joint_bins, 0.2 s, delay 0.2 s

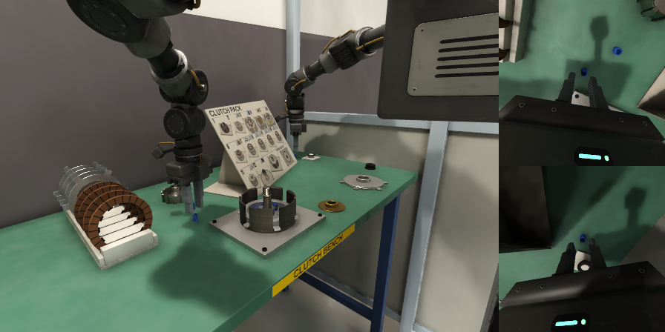R joints 87 43 -125 51 -58 21 -101, 578 -548 45, 0 0 -100, 42 -91 0, 26. L joints 91 7 -124 83 -56 5 -10, 543 109 46, 0 0 -100, 7 -100 0, 26. Torso joints 830. Base. Camera 71 524 328, 56 -78 -29, -82 -57 -4

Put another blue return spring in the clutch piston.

128 128 128 128 128 128 128 60 126 127 127 126 129 128 127 60 128 128 128 128
